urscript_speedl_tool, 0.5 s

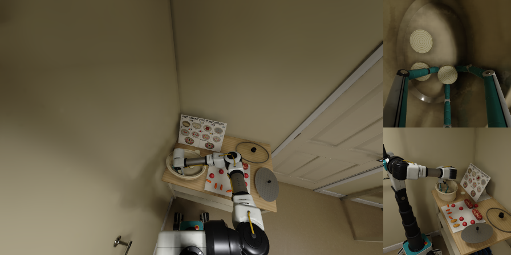R -95 1171 431, -1 100 -2, -61 -2 -79, 52, tips 0 -32 199, 29 17 199, -28 17 199. Base. Camera 1196, 0 79 61, 100 0 0

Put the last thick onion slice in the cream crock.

speedl(in_tool([-0.013, -0.011, -0.212, 0.00, 0.00, 0.00]), a=5)
rq_move(171)
set_thumb([0.000, -0.005, 0.000])
set_index([0.002, 0.001, 0.000])
set_middle([-0.004, 0.002, 0.000])
set_base([0.000, 0.000, 0.000])
